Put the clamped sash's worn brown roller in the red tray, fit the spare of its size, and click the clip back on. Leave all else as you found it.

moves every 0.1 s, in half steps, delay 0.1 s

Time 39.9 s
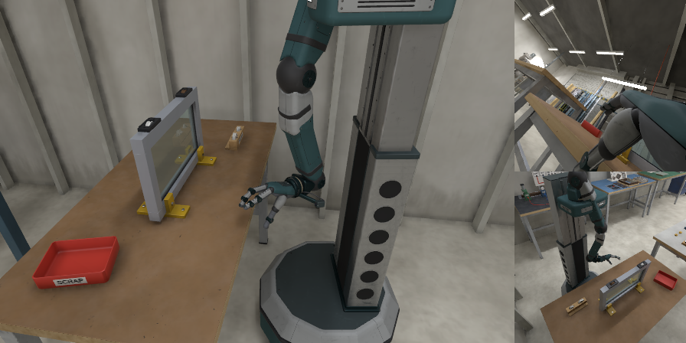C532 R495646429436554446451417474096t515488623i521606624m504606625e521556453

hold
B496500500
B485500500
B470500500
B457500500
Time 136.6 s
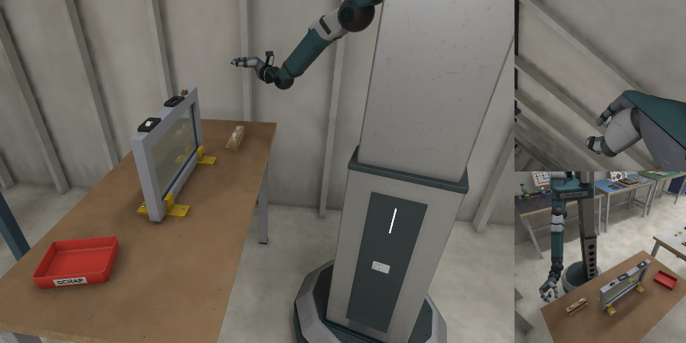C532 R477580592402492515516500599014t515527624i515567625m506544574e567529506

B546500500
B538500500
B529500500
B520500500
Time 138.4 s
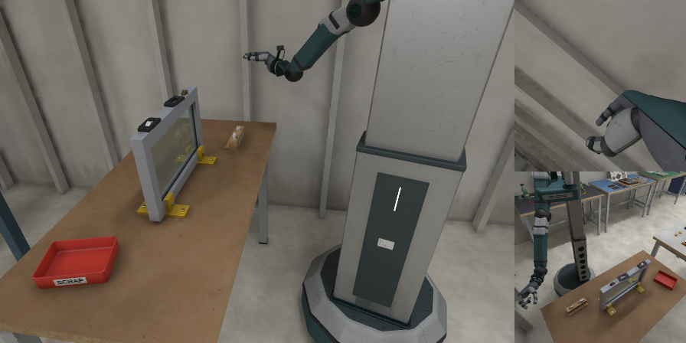C532 R487580613402492516516500599014t515526624i515567625m506544574e579529529

Rt500470500i502528500m497541547
Rt500472497i505527497m497554538
Rt500480496i505518496m500546517
Rm501527503
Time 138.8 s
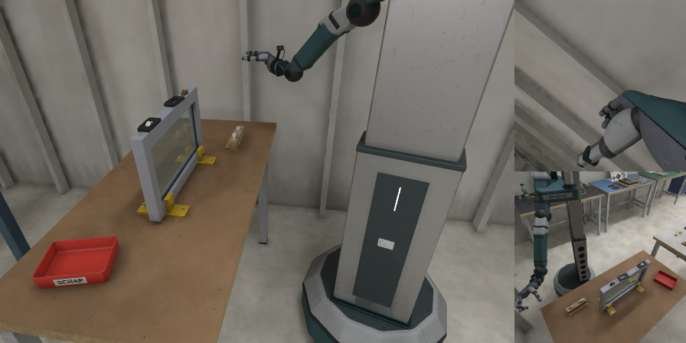C532 R487580613402492516516500599075t515498626i517598626m503578623e579529529

Rm501513500
hold
hold
hold
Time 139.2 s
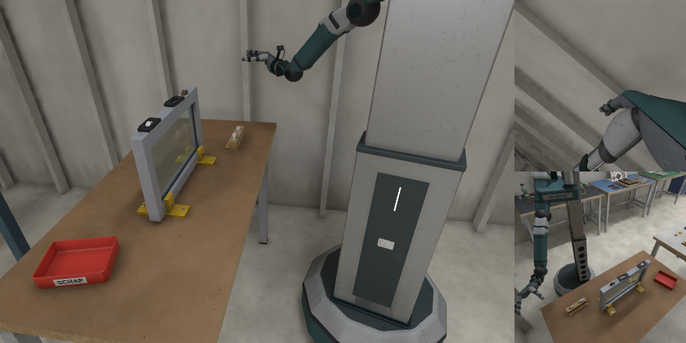C532 R487580613402492516516500599096t515487623i521602626m504606626e579529529

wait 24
R499496498511500492500t500515502i501493500m500491500
R499494496522502486500t500518502i501491500m500489500
R500500500500500500500t500515501i500490500m500489500
Rt500511500i500491500m500489500
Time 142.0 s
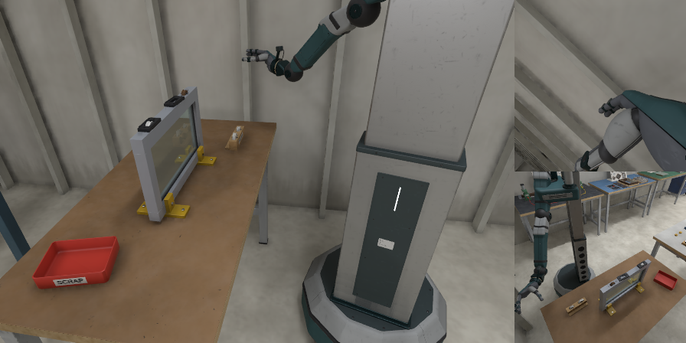C532 R487580612401495516516494599089t515495624i521598626m504601626e579529529

Rt500511500i500490500m500489500
Rt500513500i500490500m500488500
Rt500511500i500491500m500488500
Rt500509500i500489500m500488500
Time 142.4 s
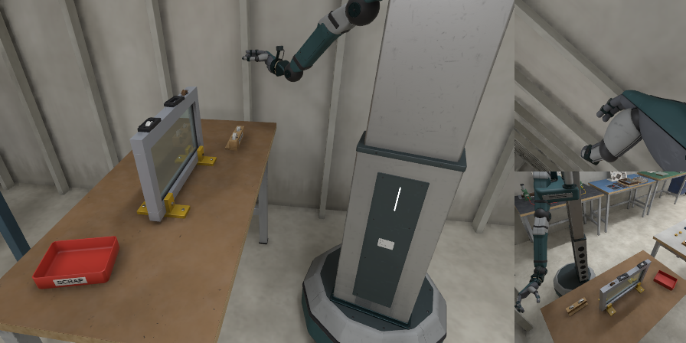C532 R487580613401493516516496599056t515513625i521583626m504585626e578528529

Rt500509500i500488500m500487500
Rt500509500i500487500m500487500
Rt500502499i500496499m500498499
Rt500500499i500496499m500498499
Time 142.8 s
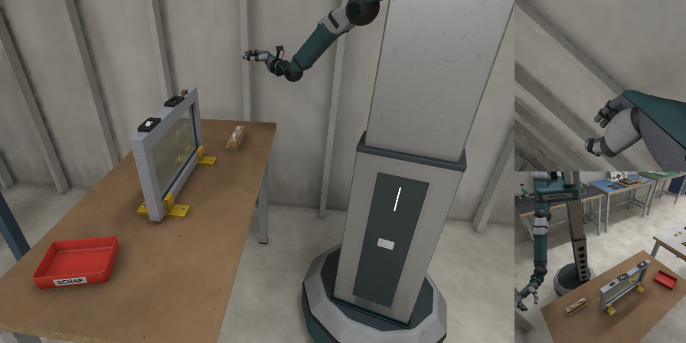C532 R487580613401493516516496599029t515525625i521569626m504569626e578528529

Rt500502499i500496499m500498499
R502498499505500496500t501507499i500493499m500495500
R500496497511502492500t501512498i500492498m500495499
R500500500500500500500t501511497i500493498m500496499
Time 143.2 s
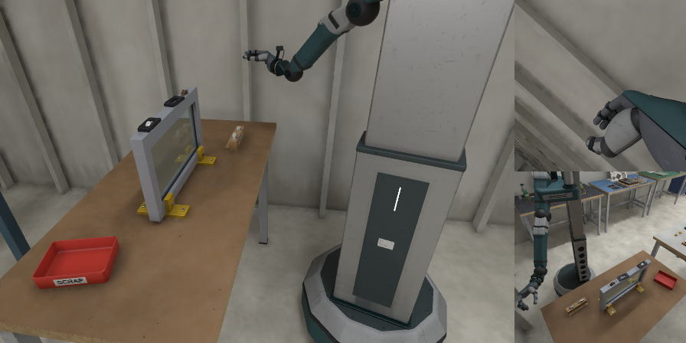C532 R487580613401494516516495599021t515528624i521563625m504565625e579529529

Rt500508498m500496499
hold
Rt500503500
hold
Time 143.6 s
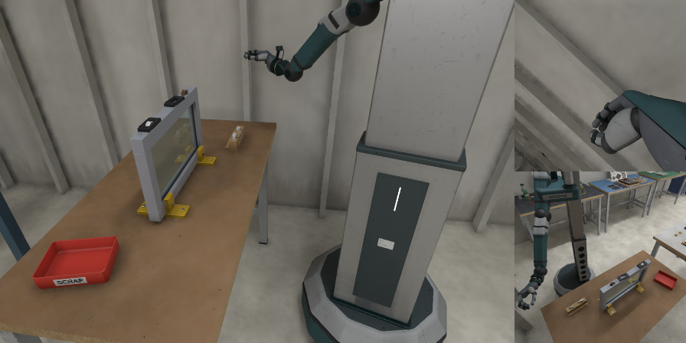C532 R486580613401494516516495599005t516538621i521556623m504561624e579528529

Rt499489503i500508502m500505501
R502498499503500498500t499487503i500510502m500506501
R502498499506500495500
R500496497509500496500i500504501
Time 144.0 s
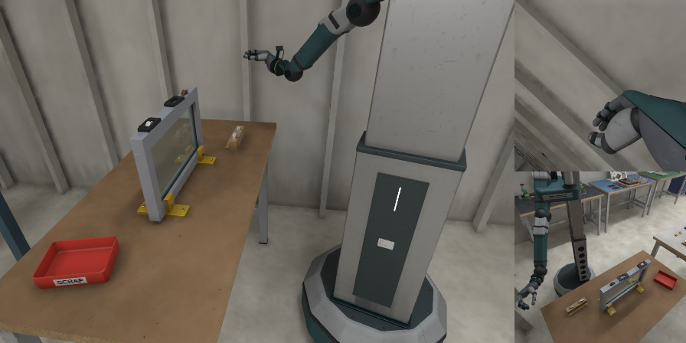C532 R487580613401495516516494599016t515532624i521562624m504564624e579529528

R500494500509500496500m500501501
R500498500505500496500
hold
hold
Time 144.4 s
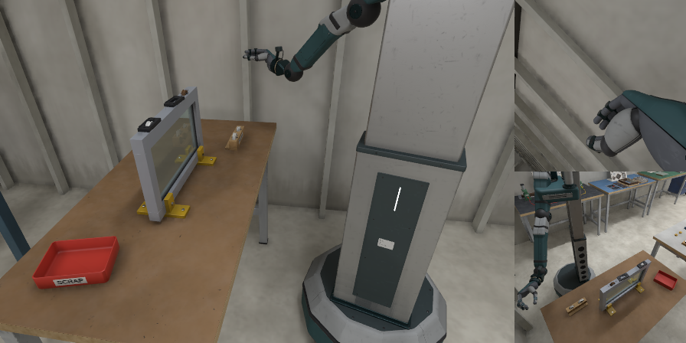C532 R487579612401497516516488598024t515528624i521567625m504566625e580530528

hold
hold
R500500500502500499500
R500500500500500500500
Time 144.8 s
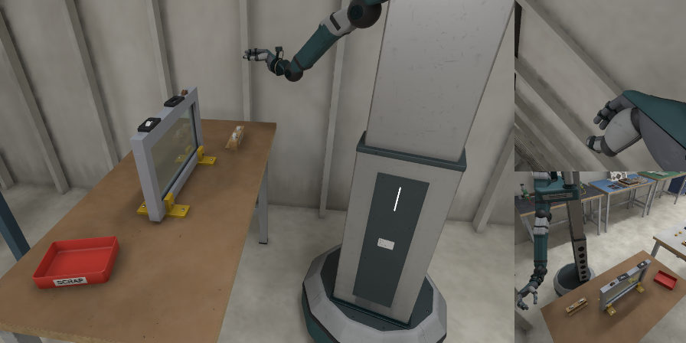C532 R487579612401497516516488598024t515527624i521567625m504566626e580530528

hold
hold
hold
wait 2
R502498499503500498500
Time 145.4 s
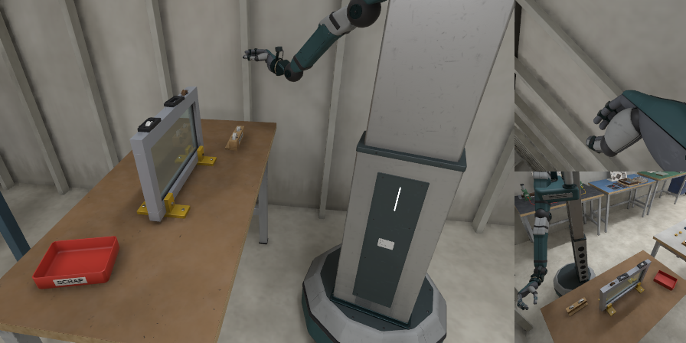C532 R487579612401497516516488598024t515527624i521567625m504566626e579529528

R500500500500500500500
hold
hold
hold
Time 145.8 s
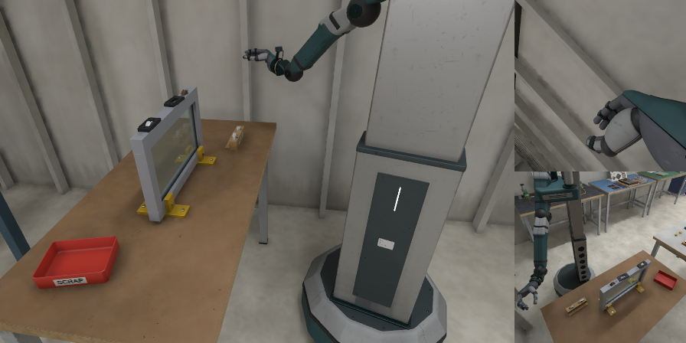C532 R487580612401497516516488598024t515527624i521567625m504566626e579529529

hold
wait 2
R502498499
hold
R502500499
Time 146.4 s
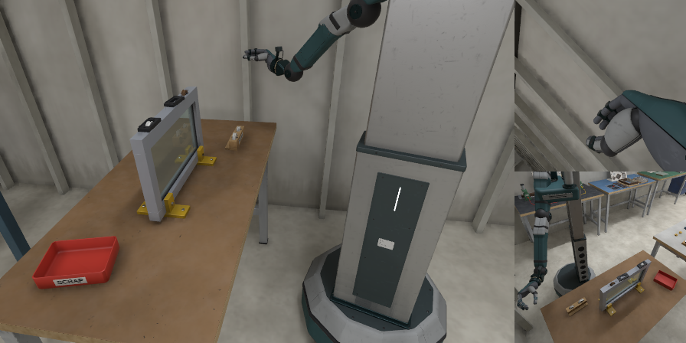C532 R487579612401497516516488598024t515527624i521567625m504566626e580530528

hold
hold
R500500500505500496500
R499498498510502493500
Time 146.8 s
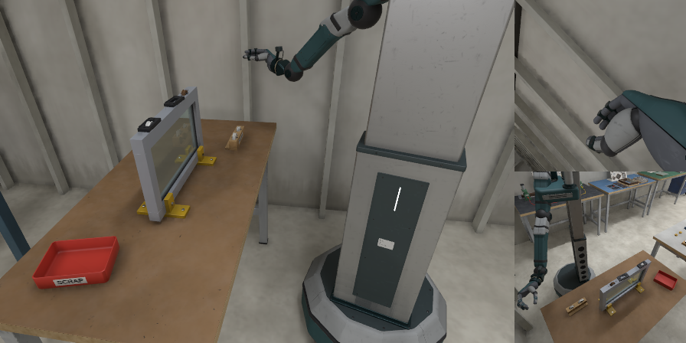C532 R487579612401497516516488598024t515527624i521567625m504566626e580530528

R499496498511502492500
R500500500500500500500
hold
hold
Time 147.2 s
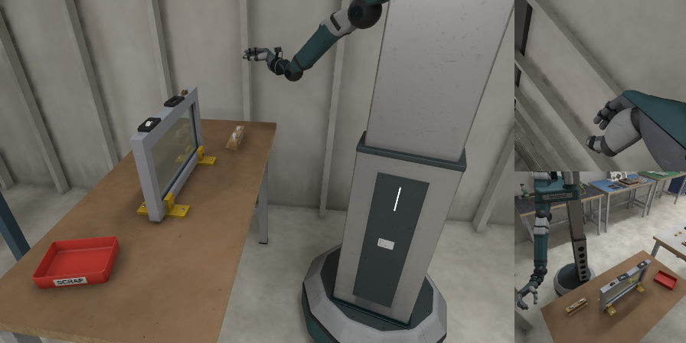C532 R486579612401500516516483597024t515527624i521567625m504566626e580530528

hold
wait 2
R503500498504500499500
R500500500500500500500
hold
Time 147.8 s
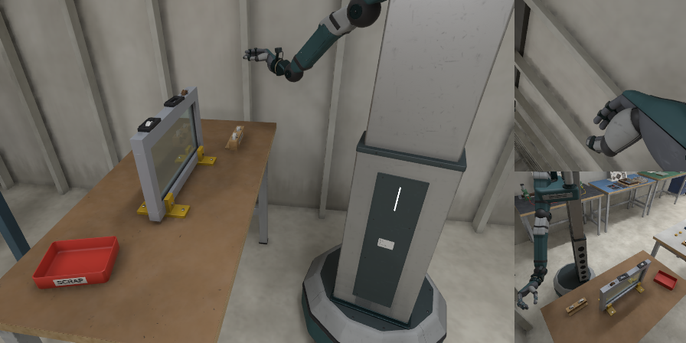C532 R487580612401499517516483597024t515527624i521567625m504566626e579529528

hold
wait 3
R503500498504500499500
R500500500500500500500
hold
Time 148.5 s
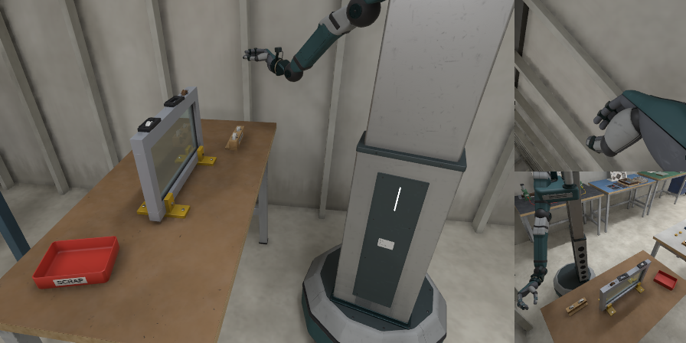C532 R487579612401499516516483597024t515527624i521567625m504566626e579529529

hold
hold
hold
R502498499502500499500
R500500500500500500500
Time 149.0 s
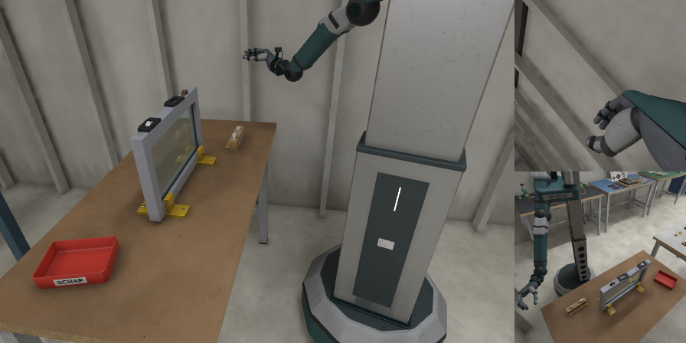C532 R486579612401499516516484597024t515527624i521567625m504566626e579528529

hold
hold
hold
hold
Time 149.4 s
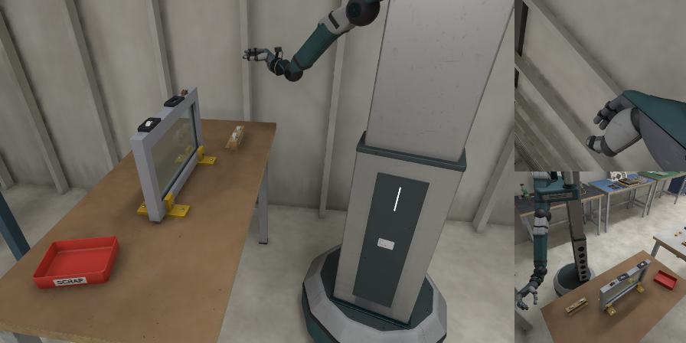C532 R486579612401499516516484597024t515527624i521567625m504566626e579528529

R502498499502500499500
R500500500500500500500
hold
hold
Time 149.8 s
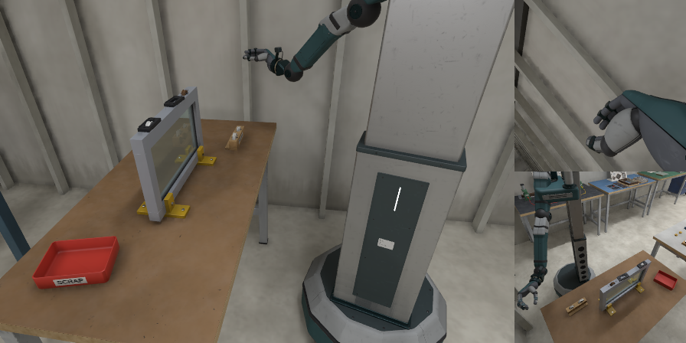C532 R486580612401499516516484597024t515527624i521567625m504566626e579529529

hold
hold
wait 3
R502498499
hold
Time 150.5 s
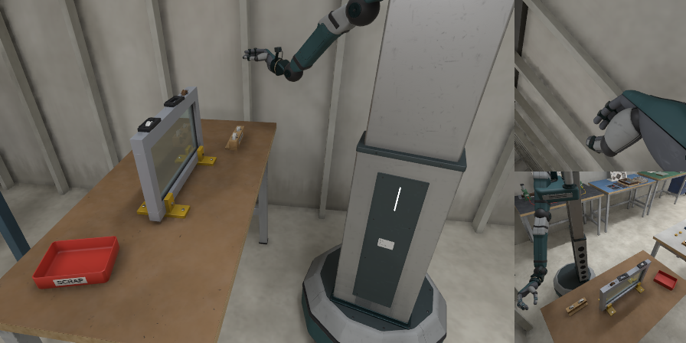C532 R486580612401499516516484597024t515527624i521567625m504566626e579528529

hold
hold
R500500500
hold
hold
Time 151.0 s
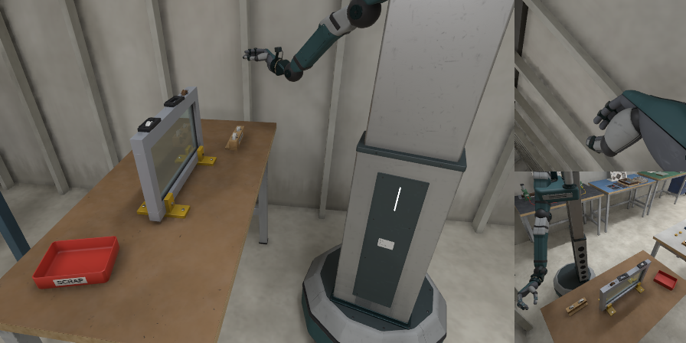C532 R486579612401499516516484597024t515527624i521567625m504566626e580530528

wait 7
R500500500503500498500
R502498499506500495500
R500500500500500500500
hold
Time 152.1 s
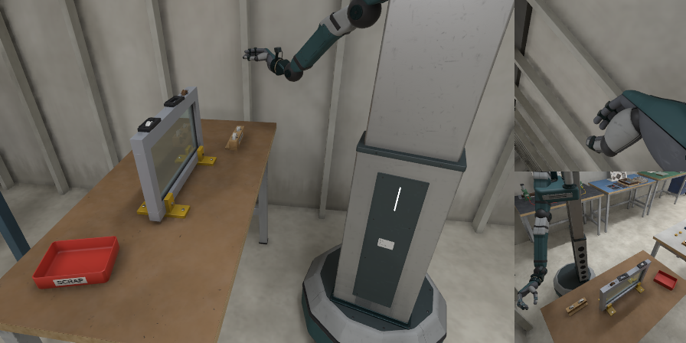C532 R486579612401500517516482597024t515527624i521567625m504566626e580530528

hold
hold
hold
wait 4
R502496499505500496500
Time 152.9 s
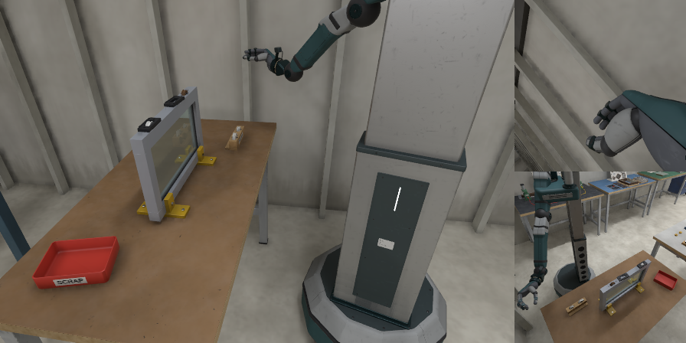C532 R486580612401500516516483597024t515527624i521567625m504566626e579529529

R500500500500500500500
hold
hold
hold
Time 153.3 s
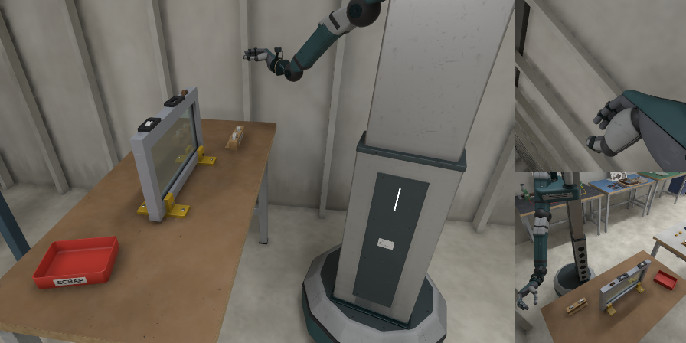C532 R486580612401500516516483597024t515527624i521567625m504566626e579529529

hold
hold
hold
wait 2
R502498499
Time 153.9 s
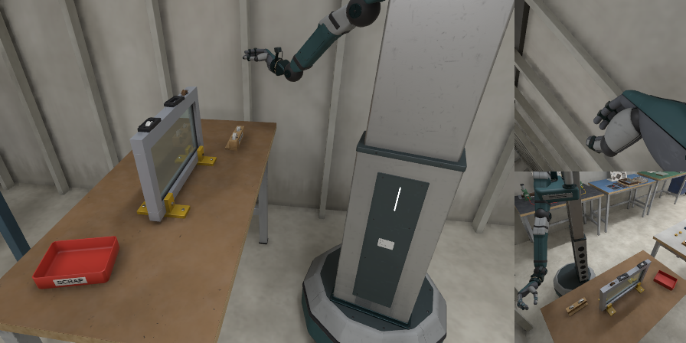C532 R486580612401500516516483597024t515527624i521567625m504566626e579529529

hold
hold
hold
hold
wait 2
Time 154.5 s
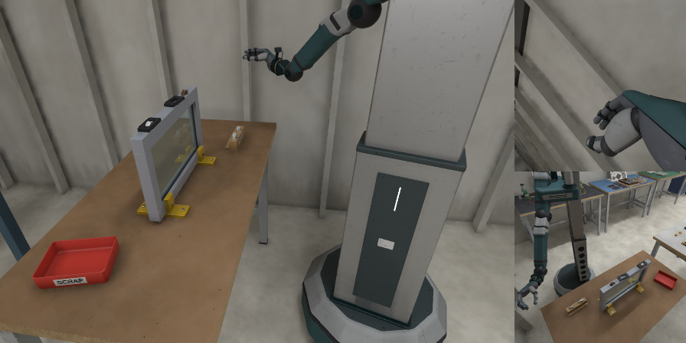C532 R486579612401500516516483597024t515527624i521567625m504566626e580530528

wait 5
R498492504501500502500
R495484506
R495482506501500502500
R500500500500500500500
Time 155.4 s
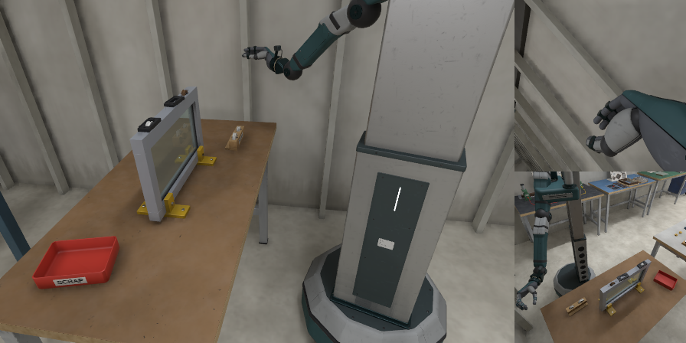C532 R486577613401499516516483597024t515527624i521567625m504566626e580530528

R503506498
hold
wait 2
R500498500
R498492501505500496500
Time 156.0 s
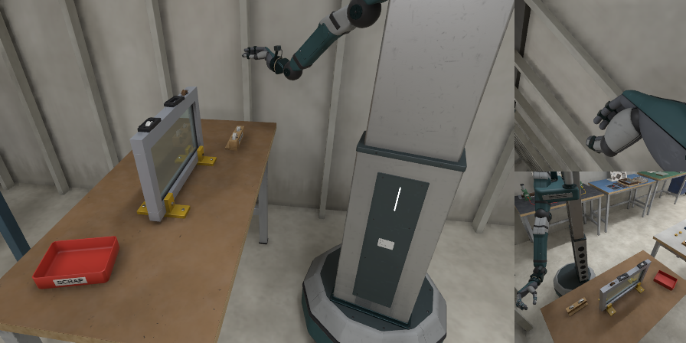C532 R486578613401499516516483597024t515527624i521567625m504566626e579530528

R500500500500500500500
hold
hold
hold
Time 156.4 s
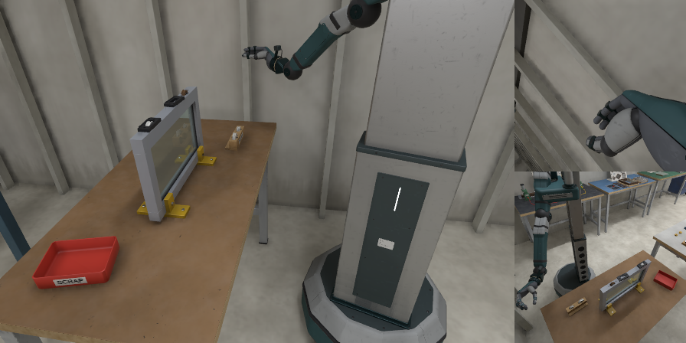C532 R486578613401499516516483597024t515527624i521567625m504566626e579529528

hold
hold
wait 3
R500498497513502491500
R500496497524504482500
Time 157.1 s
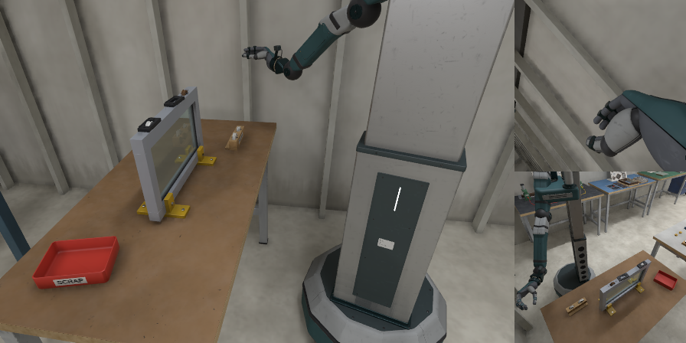C532 R486578613401500517516482597024t515527624i521567625m504566626e579529528

R499498498518502487500
hold
R500498500
R502498499500500500500
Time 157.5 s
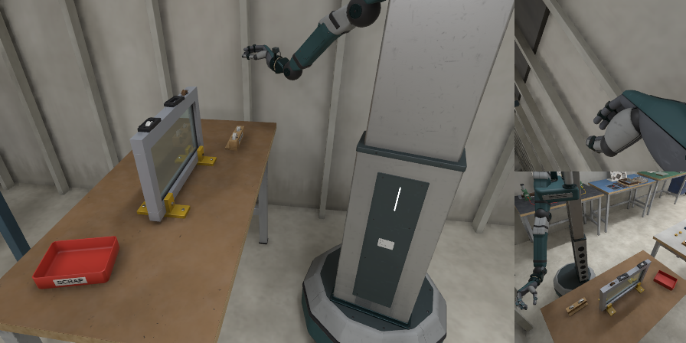C532 R486578613402505518516470594024t515527624i521567625m504566626e579529529

hold
hold
hold
hold
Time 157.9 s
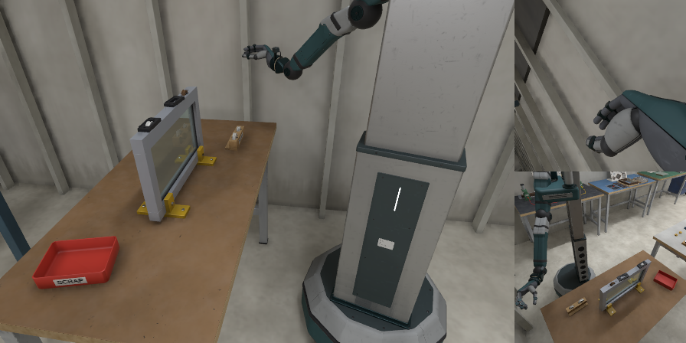C532 R486577613402505518516470594024t515527624i521567625m504566626e580530528

hold
R500500500512502489500
R500500500500500500500
hold
hold
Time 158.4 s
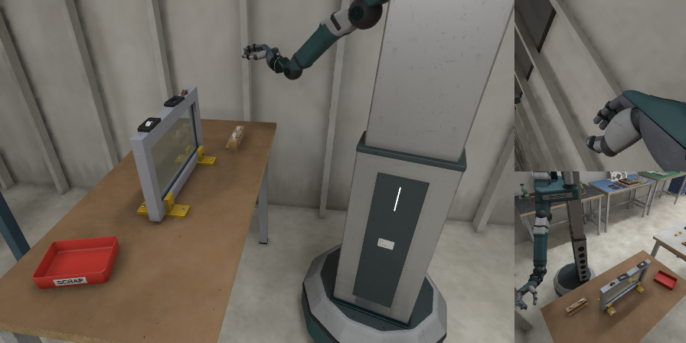C532 R486578613402508520516466593024t515527624i521567625m504566626e580530528

hold
hold
R502500499502500499500
R500498500513502491500
R500498500517504485500
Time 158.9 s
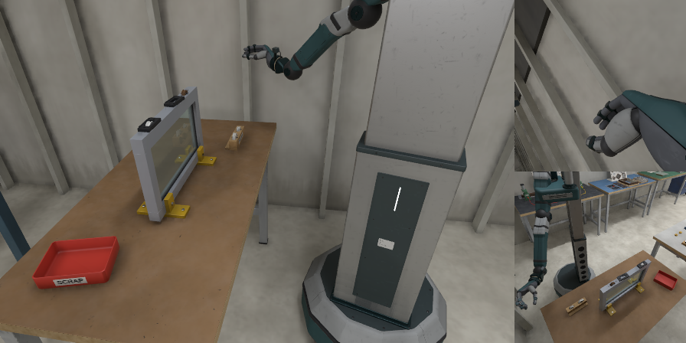C532 R486578613402506519516469594024t515527624i521567625m504566626e580530528

R500498500510502490500
hold
hold
hold
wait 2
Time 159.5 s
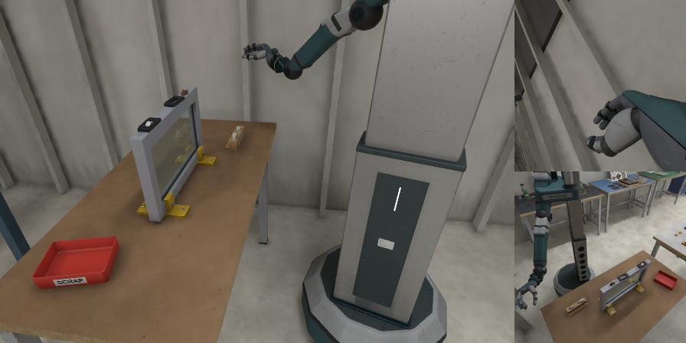C532 R486577613403511521515462591024t515527624i521567625m504566626e581531527

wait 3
B503500500
B514500500
B530500500
R504502505 B544500500
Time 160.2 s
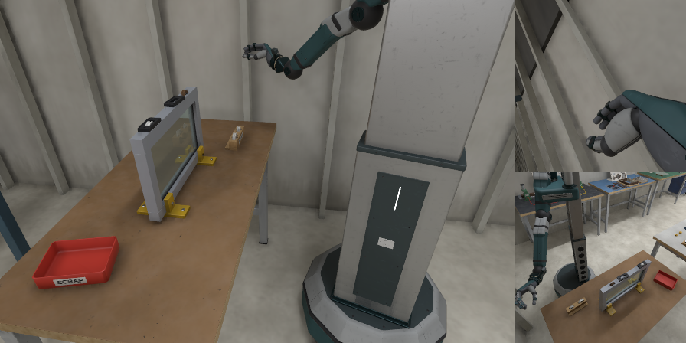C532 R486577613403511521515461591024t515527624i521567625m504566626e582531529

B551500500
B551500500
B544500500
B532500500
